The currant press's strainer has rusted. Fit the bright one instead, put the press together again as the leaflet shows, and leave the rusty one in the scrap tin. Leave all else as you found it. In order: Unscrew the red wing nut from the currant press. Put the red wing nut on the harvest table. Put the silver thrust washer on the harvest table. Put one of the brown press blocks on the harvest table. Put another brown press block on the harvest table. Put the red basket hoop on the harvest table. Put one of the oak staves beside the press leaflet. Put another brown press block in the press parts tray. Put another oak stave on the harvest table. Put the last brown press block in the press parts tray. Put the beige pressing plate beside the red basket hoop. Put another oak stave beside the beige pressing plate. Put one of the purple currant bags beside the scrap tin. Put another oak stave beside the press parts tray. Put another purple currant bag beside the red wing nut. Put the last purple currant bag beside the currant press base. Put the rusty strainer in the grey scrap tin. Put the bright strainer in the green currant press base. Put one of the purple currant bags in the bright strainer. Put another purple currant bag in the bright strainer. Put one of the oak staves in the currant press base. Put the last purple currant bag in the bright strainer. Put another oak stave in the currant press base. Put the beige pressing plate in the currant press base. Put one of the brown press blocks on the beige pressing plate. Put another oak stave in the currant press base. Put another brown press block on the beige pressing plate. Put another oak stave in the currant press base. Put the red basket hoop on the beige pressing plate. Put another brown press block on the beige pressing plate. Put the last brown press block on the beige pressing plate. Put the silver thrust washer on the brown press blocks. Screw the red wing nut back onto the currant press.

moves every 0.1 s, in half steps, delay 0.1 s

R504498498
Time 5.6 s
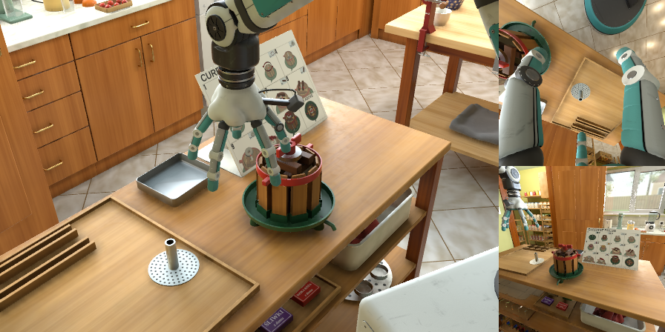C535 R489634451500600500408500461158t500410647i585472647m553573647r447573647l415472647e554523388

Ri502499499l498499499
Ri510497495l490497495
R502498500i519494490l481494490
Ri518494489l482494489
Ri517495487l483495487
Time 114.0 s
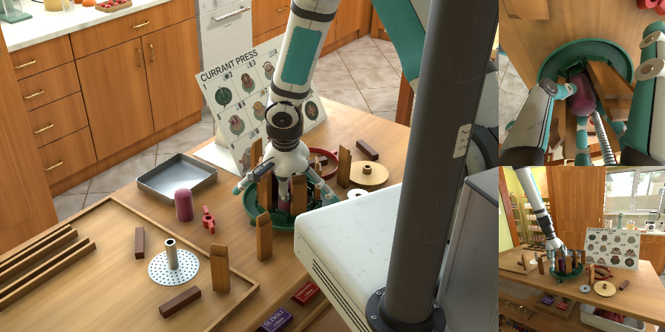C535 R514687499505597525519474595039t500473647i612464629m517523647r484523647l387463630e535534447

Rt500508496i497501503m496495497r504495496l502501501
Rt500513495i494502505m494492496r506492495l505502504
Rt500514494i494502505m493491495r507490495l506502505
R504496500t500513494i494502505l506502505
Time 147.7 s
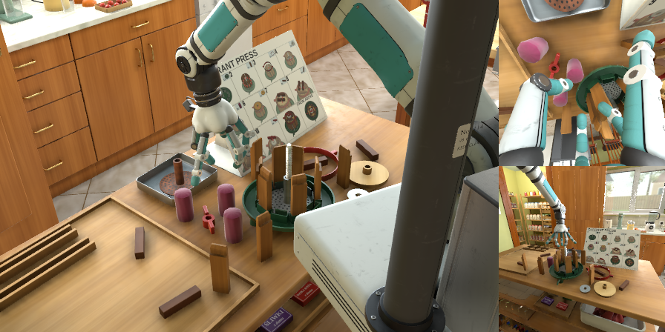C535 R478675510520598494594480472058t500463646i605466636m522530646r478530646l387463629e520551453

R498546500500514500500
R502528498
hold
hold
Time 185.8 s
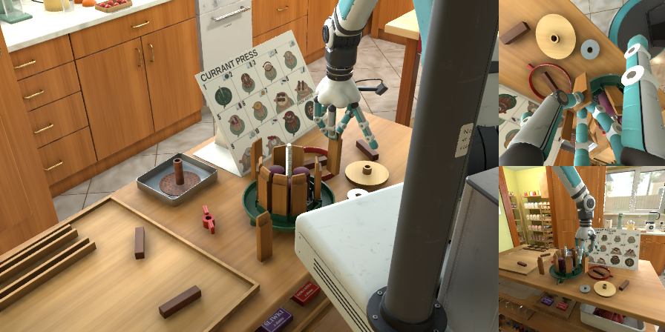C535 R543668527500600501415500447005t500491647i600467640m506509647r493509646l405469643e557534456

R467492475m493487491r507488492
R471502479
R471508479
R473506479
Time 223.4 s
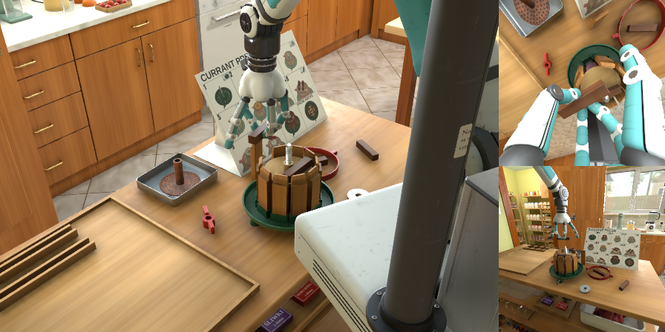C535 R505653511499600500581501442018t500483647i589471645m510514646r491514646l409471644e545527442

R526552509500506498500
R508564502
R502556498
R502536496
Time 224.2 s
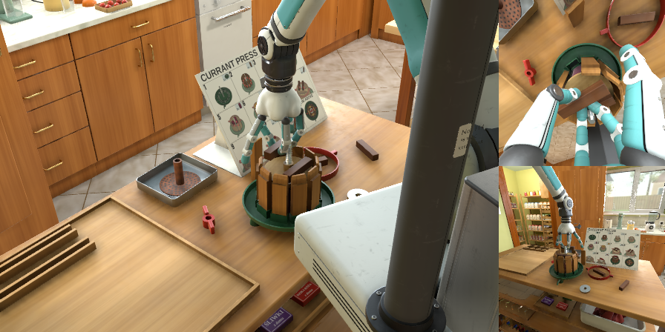C535 R510667513500600500579500438018t500483647i589471645m510514646r490514646l411471645e543532449

hold
hold
R502498498
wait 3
R500508498498500502500t500513493m501492497r500491497
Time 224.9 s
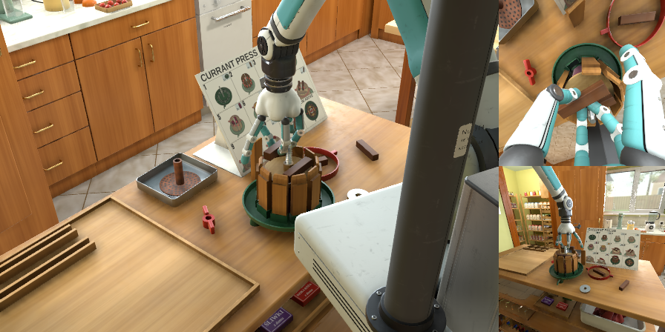C535 R510667513500600500579500438018t500483647i589471645m510514646r490514646l411471645e543532449

R498520496496498502500
R500526498
R502528498
R502526498
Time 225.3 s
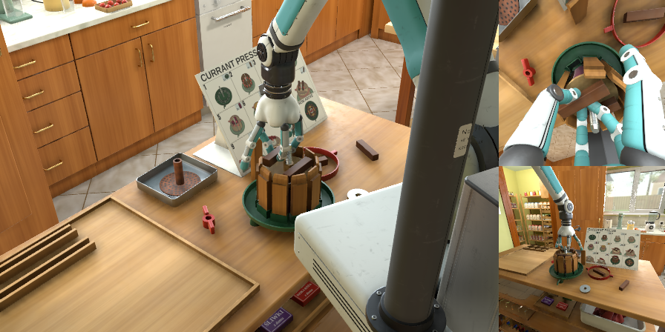C535 R509672512500600498579499439018t500483647i589471645m510514646r490514646l411471645e542535451

R502524498
R504514498
hold
R504500498r499490497
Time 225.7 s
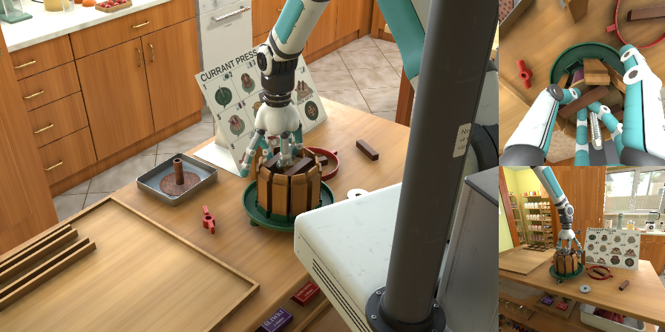C535 R509676513500600498579499439018t500483647i589471645m511513646r491514646l411471645e540537453

hold
Rt500510495m500495498r500494498
Rt500503498m500498499r500498499
R504496498t500499500m500501500r500500499
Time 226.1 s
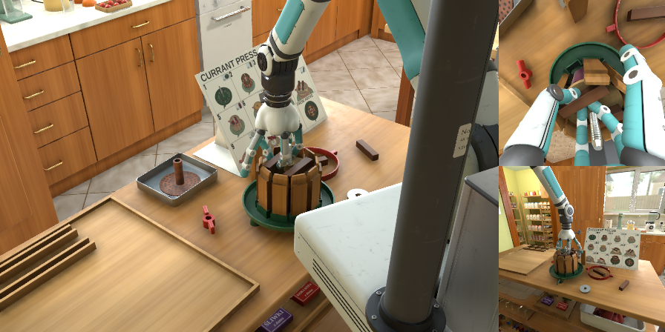C535 R509676513500600498579499439019t500482647i589471645m511513646r491514647l411471645e540537454

Rr499501500
R502496498t500500499m501501500
R502494498t500500499m501502500r499502500
R504494500498500498500t500498499m502504500r498503500
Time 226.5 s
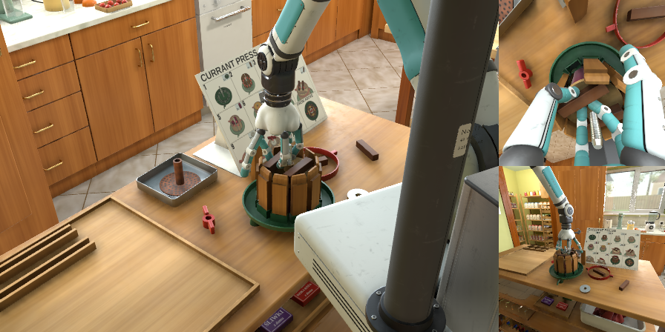C535 R509676512500600498579499439022t500480647i589471645m512514646r490515647l411471645e541537453

R504492500490502484500t500494499i508497496m504508500r495507499l492497496
R504490500481502471500t500491500i515495491m506512501r492511500l487496492
R504490500477500467500t500490501i515495491m508516501r491514500l486495491
R506490498477500469500t500491500i512496491m508514500r492512500l487496491
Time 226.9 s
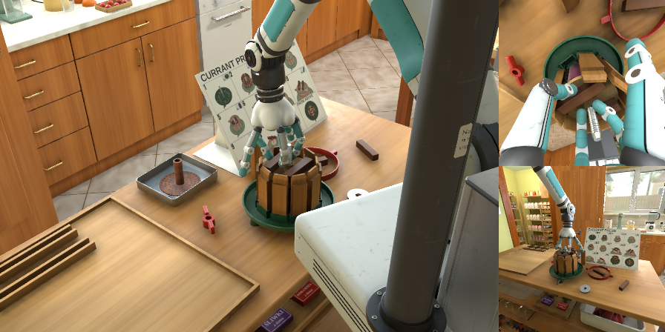C535 R510674512514598488577482439040t500473646i599468640m517523646r484522646l402468640e538540455

R512492494485500480500t500494500i509497492m504505500r497505500l490496492
R516496490i504499496m500499501r500500501l492497493
R516498488m498497501
R514498490i504498496
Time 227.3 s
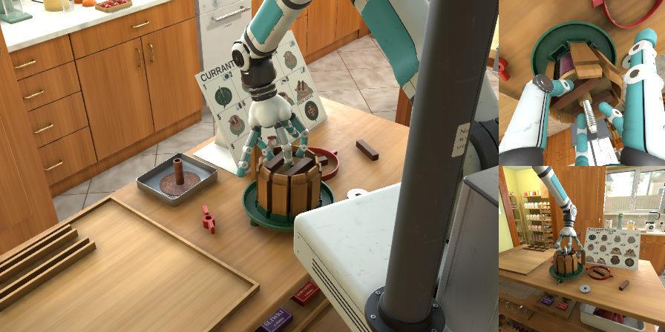C535 R512673511526595480574467442057t500465647i606466635m522530647r479529647l390464631e534545458

hold
Rl499500499
hold
hold
R500494502
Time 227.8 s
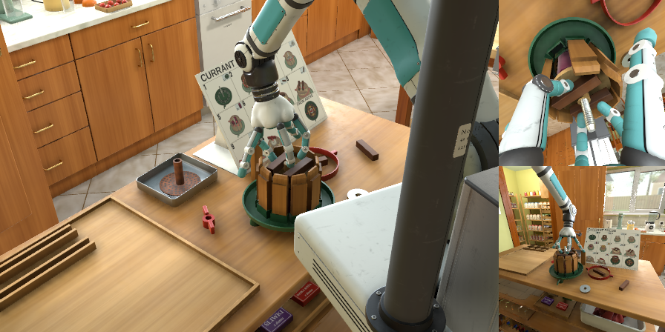C535 R513673510526595480574467442055t500465647i606465635m521529647r480528647l388463629e535544458

R496490504
R498474502
R502456500
R502436498
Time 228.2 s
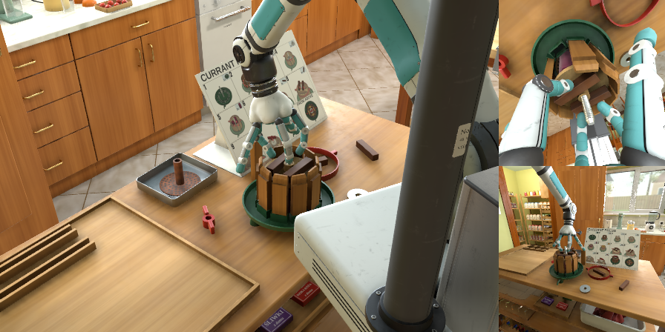C535 R513668511526595480574468442054t500465647i606465635m521529647r480528647l387463629e536542456

R500424502
R495438520504502504500
R487464542506502510500t500502500i506498494m499498500r501498500
R476492569510500514500t500506500m497495500r503495500
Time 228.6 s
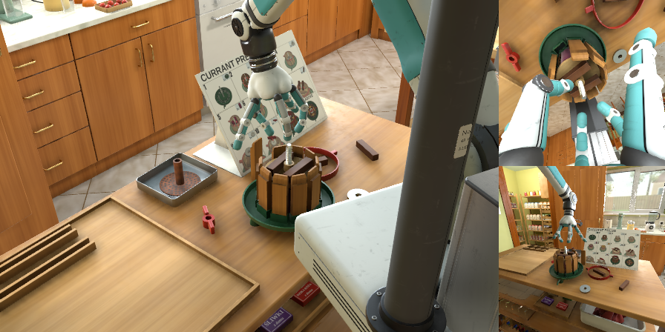C535 R511656514523596482575471440054t500465647i607465635m521529647r480528647l387463629e538537452

R467514589515500518500t500509500m495493500r505492500
R465530593517502521500t500505500m496495500r504495500
R467540591517502521500t500506500m496495500r504495500
R470548579517500518500t500502499m499498499r501498499
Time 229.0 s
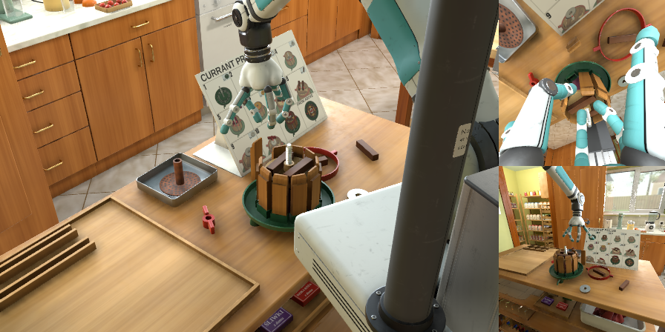C535 R503660533510599492577487438039t500473647i608464633m516523647r484522647l387464629e537544459

R476554565514500516500t500505498i504499497m497496498r503496498l501500502
R485550538510502512500t500502500i505499496m499498500r501498500l499500500
R494540516t500501500m499499500r501499500l500500501
R498522504t500504498i500501500m497496498r503496498l503501503
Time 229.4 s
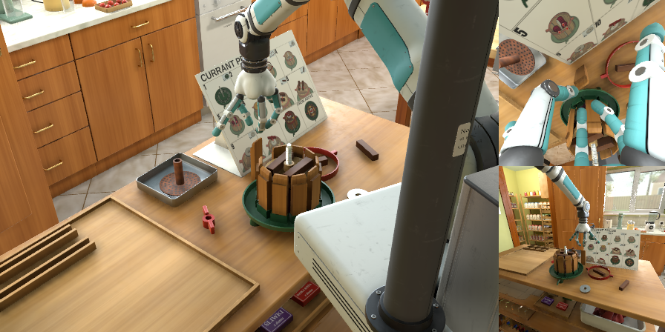C535 R498671545501600499577499437031t500477646i611464631m514519646r486519646l387463629e536555467

R502506500t500500501i501500499m499499500r501500500l501500500
Rt500501500m499499500r501499500
Rt500504499i500499499m498497499r502497499l501500501
R502502498t500499501i504498496m500501501r499501501l498499498
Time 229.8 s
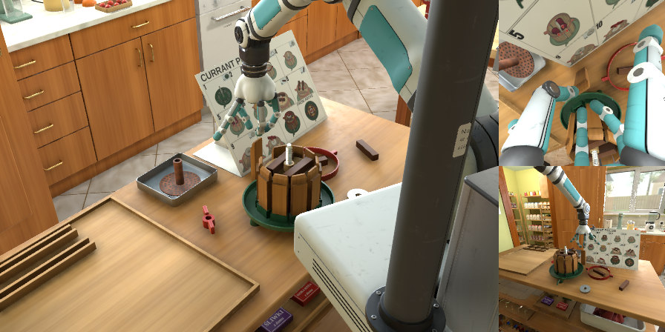C535 R497673546500600500577500437027t500479646i610465632m513518646r488517646l391464632e535557468

R502520498500498500500t500498501i504499496l496499496
R504540498500496500500t500499501i504499496m501501501r499501501
R504546498t500504500m498497500r502497500
R504538498m497496500r503496500
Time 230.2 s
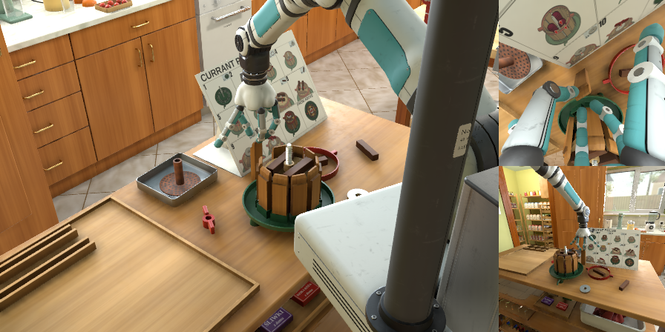C535 R498679546501600500578499438027t500479646i610464632m513518647r487517647l390464632e535560469

R502522498t500505500m497496500r503496500
R502506498t500504500m497496500r503496500
R502500498t500504500m497496500r503496500
Rt500505500m497496500r503496500
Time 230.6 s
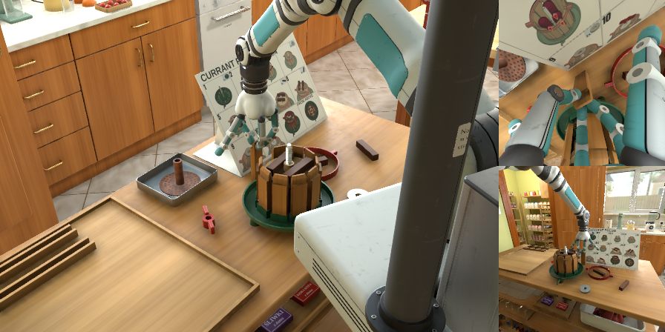C535 R497684546500600500578500438015t500485646i609465632m509513647r491513647l391465632e534563470

R502500500t500505500m497495500r503496500
R502502500t500505500m497495500r503495500
Rt500500499m499498499r501499499
Rt500506496i502499498m496495496r504495496l498499498
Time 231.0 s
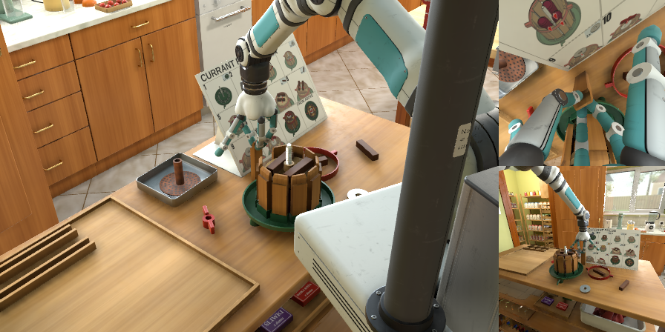C535 R497684546500600500578500438008t500488647i609465632m507510648r493510648l391465632e534563470

Rt500512492i499500500m493491492r507491492l501500501
Rt500516490i496501503m491488491r509488491l504501503
Ri495502504l506502504
Ri496501503m492489492r508489492l506502505
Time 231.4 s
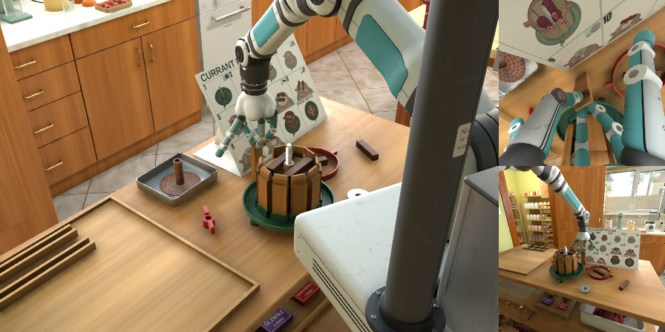C535 R497685546500600500578500438005t500490646i604466637m506508646r494508646l394465635e534563470

R504496498l506502504
R504496500i499500500l506502504
hold
Rl506502503
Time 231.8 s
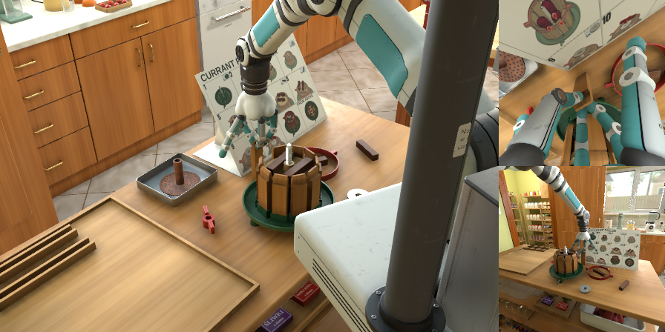C535 R498684546500600500578500438005t500490646i597468642m506508646r494508646l402468640e534563470

hold
R502496498l506502503
R502486498l506502503
R502470498
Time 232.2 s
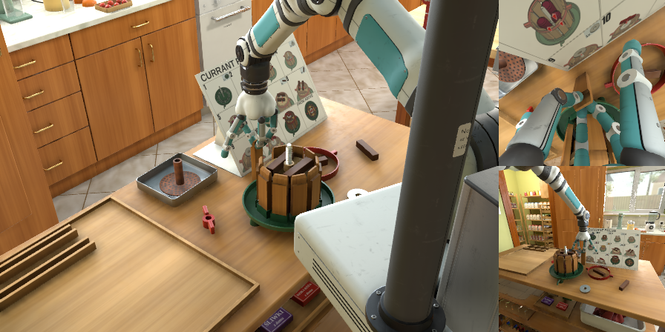C535 R498684546500600500578500438005t500490646i595469643m506508646r494508646l407470643e534563470

R502450488
R501434472
R498434448
R496446422
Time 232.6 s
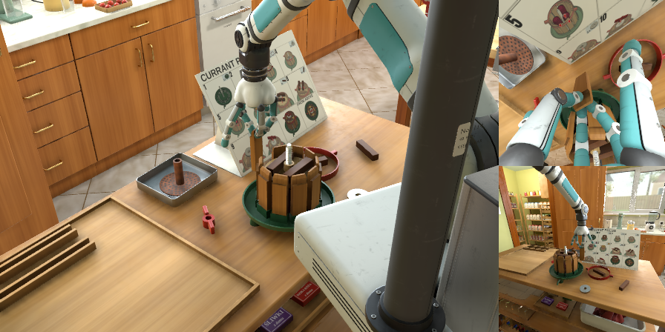C535 R497673542500600500578500438005t500490646i595469643m506508646r494508646l411471645e535555466

R493462416
R494472432
R502484450
R517496467
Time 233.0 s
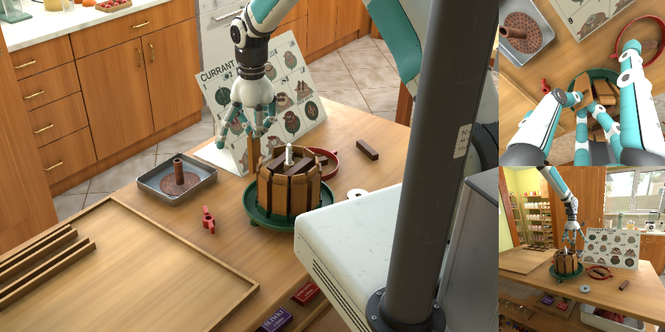C535 R496665525500600500578500438005t500490646i595469643m506508646r494508646l411471645e536540454

R527504475
R531508475
R525504481
R514500492r507489493
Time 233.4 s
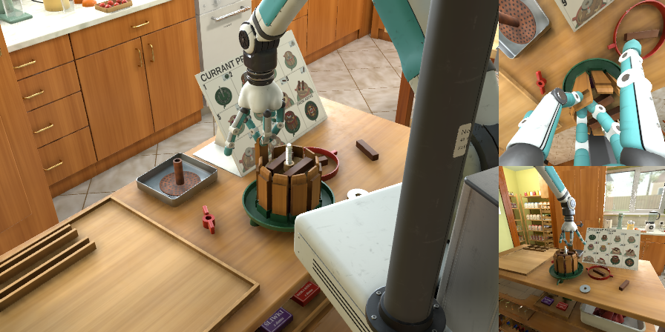C535 R501667520500600500578500438005t500490646i595469643m506508646r494508646l411471645e539537452

hold
hold
R502498498
hold
R504500494502498502500
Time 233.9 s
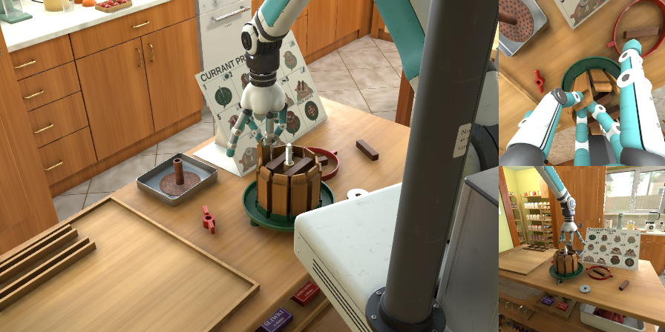C535 R502667519500600500578500438005t500490646i595469643m506508646r494508646l411471645e539537452

R506502492502496504500
R508502490502496504500
R508502490
R506506494502498502500
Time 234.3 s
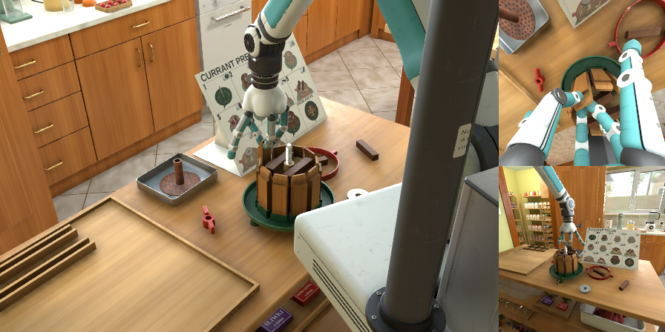C535 R502667518498600501580502440005t500490646i595469643m506508646r494508646l411471645e540536451

R504510498
R502510498
R502508500
R502508500
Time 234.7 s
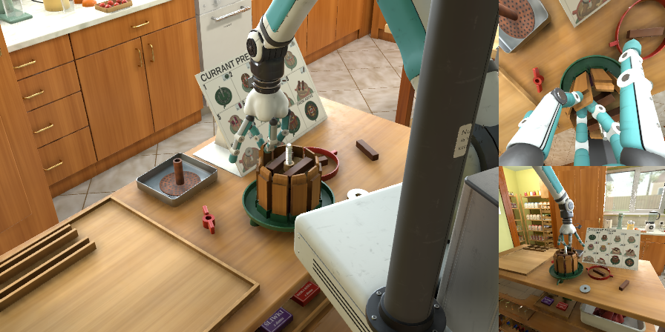C535 R503670517498600502580503440005t500490646i595469643m506508646r494508646l411471645e539536452

R504508500
R504510498
R502510498
R502510498
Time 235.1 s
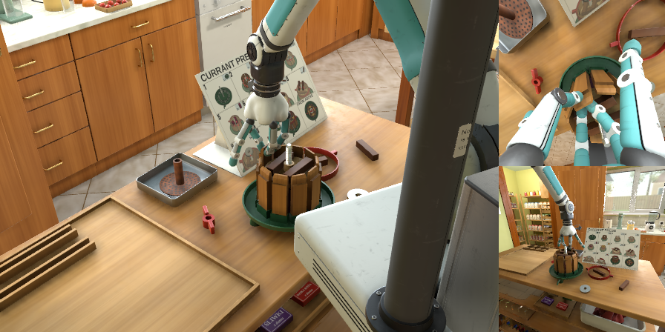C535 R503672517498600502580503440005t500490646i595469643m506508646r494508646l411471645e539538453

R502508500
R504508500
R504508500
R502508498
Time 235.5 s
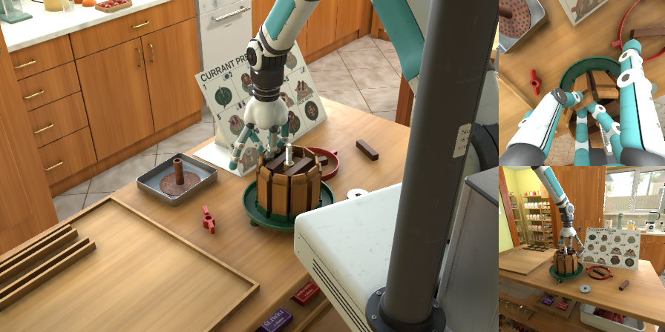C535 R503675518498600502580503440005t500490646i595469643m506508646r494508646l411471645e538539454

R502504498
hold
hold
Rt500510494i503499498m494493495r504493495
R502496500t500502499i501500500m499498499r501498499
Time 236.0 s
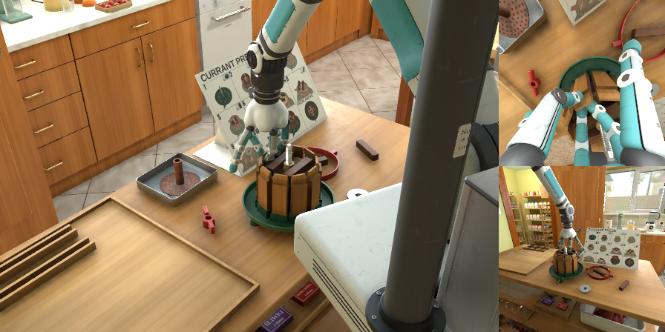C535 R503676518498600502580503440005t500490646i595469643m506508646r494508646l411471645e538539454

R502494498t500499500m501500500r500501500
R502494498m501500500
Rt500500499m500501499r500501499
R502492500t500500499i499500500m500501499r499501499
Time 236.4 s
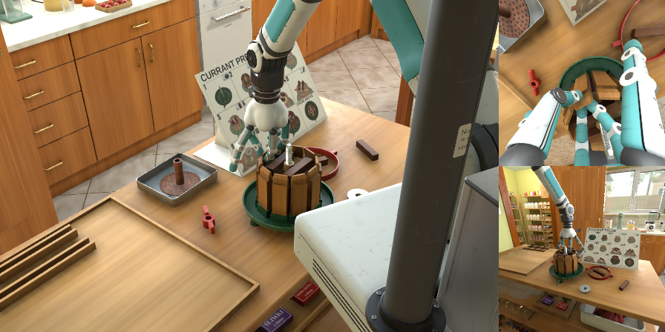C535 R503675517498600502580503440009t500487647i595469643m507510647r493510647l411471645e538539454

R504474500t500496500i503499498m502503500r497503500l496499498
R504454500t500491500i509497494m504506500r496506500l488496493
R508434506500502500500t500489500i512496492m506508500r494508500l487496492
R517422518500504500500t500499500i512496491m501502500r499502500l487496492
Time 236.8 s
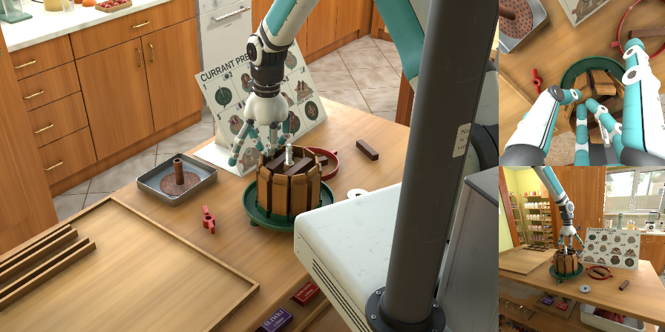C535 R503668518498600502580503440019t500481646i601467639m510514646r490514646l404469641e541535450

R537424543498508500500t500500501m502502501r499502501l490497493
R558440568498514498500t500497501i506498494m503504501r498503501l491497493
R571468588498518498500t500492500i504499496m505507500r495507500l493498494
R577500592498518498500t500490500i503499497m506508500r494509500
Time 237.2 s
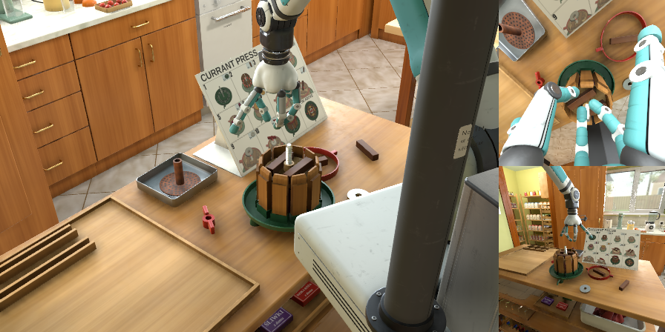C535 R512654529498600502575502434029t500477647i610464632m513518647r487518647l391465633e547534453

R575534588500518498500t500489500m507509500r493509500
R566560580500516498500t500489500m507510500r493509500
R558582570500514498500t500489500m507510500r493510500
R550594561500512500500t500489500m507510500r493510500
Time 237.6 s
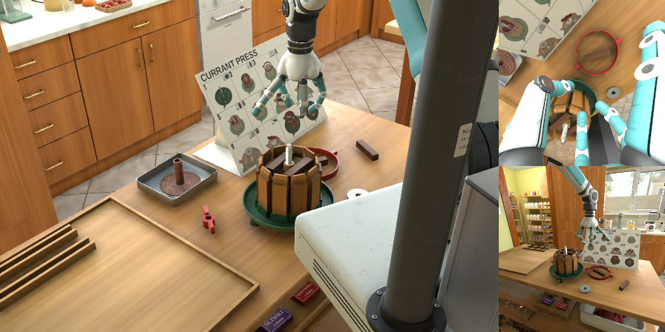C535 R525661547499600500567500425052t500465647i612463629m520527647r480527647l388464630e550544464

R539598547502510500500t500489500m507509500r493510500
R529598533502506500500t500489500m507509500r493509500
R517594518502504500500t500489500m507509500r493509500
R508586508t500489500m507510500r493509500
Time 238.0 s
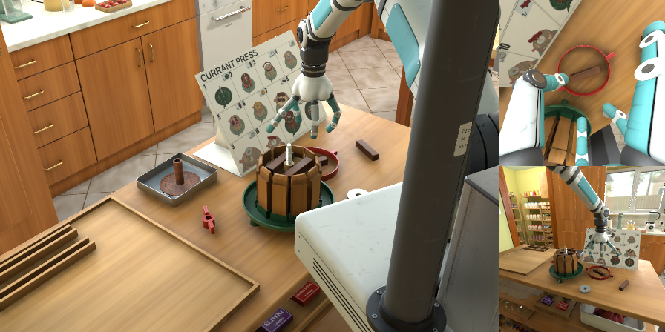C535 R534682558500600499561499421081t500451647i612463629m528539647r472539647l388464630e552562476

R504568502t500489500m507510500r493510500
R502548498t500489500m507510500r493510500
R500524496t500489500m507509500r493510500
Rt500489500m506509500r493509500
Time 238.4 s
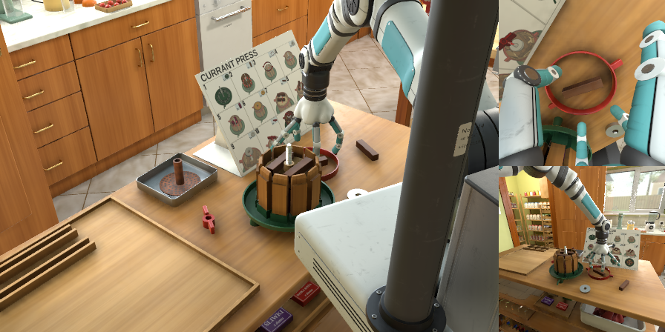C535 R536698560500600500560500420109t500437647i612463629m537550647r463550647l388464630e552573480

Rt500489500m506509500r493509500
Rt500489500m507509500r494509500
Rt500490500m507509500r494509500
Rt500489499m507509499r494509499
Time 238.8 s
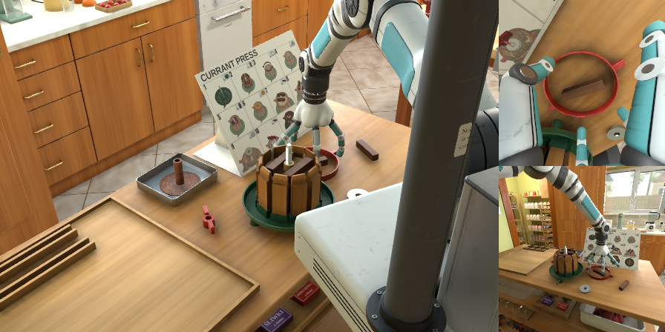C535 R535699559500600500560500420138t500423647i612463629m545562647r455562647l388464630e552573481

R500498498t500491500m506508500r494508500
Rm503505500r496505500
Rt500498500m501502500
hold
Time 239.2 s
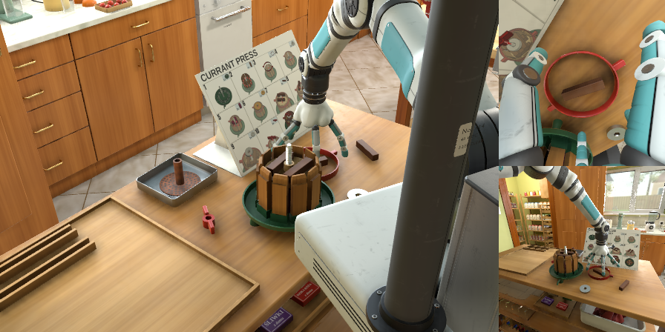C535 R535699559500600500560500420158t500410647i612463629m553573647r447573647l388464630e552573481

hold
R500520498
R500542498t500502500m499499500r501499500
R500550496t500505500m497496500r503496500
